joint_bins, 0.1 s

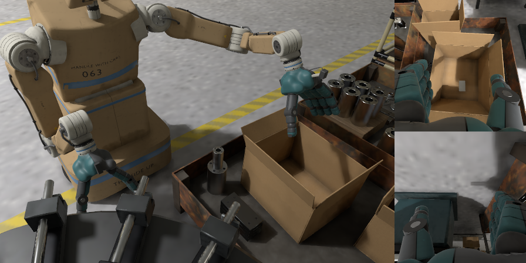R joints 30 3 138 -3 -110 -83, 551 -202 369, 47 0 -88, 0 100 0, 156, tips 0 -96 181, 43 93 184, 14 93 184, -14 93 184, -43 93 184. L joints 52 69 96 58 -81 109, 767 465 524, 56 1 -83, 1 -100 -1, 155, tips 0 92 182, 43 -89 184, 14 -89 184, -14 -89 184, -43 -89 184. Torso joints 6. Camera 1175 -322 1167, -60 45 -66, 60 80 0

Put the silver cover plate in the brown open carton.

128 128 128 128 128 128 255 128 128 128 128 128 128 128 128 128 128 128 128 128 128 128 124 136 133 134 134 134 255 128 131 127 128 127 128 128 127 128 128 127 128 128 127 128 128
